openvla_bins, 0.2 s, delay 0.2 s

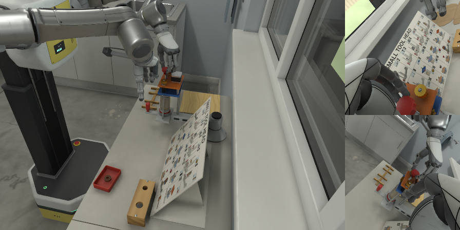R -95 -94 840, -4 79 61, 20 -59 78, 104, tips 9 -10 133, 26 110 136, 7 113 136, -11 43 71. L -26 -201 1069, -6 79 61, -63 -50 59, 28, tips 15 -27 134, 26 -72 135, 7 -72 135, -11 -46 60. Base. Camera 816, 5 -79 -61

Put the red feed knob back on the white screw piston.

128 128 128 128 128 128 254 128 128 128 128 128 128 128 128 128 128 128 128 128 131 131 128 128 128 33 128 128 128 128 128 128 128 128 128 128 128 128 128 128 128
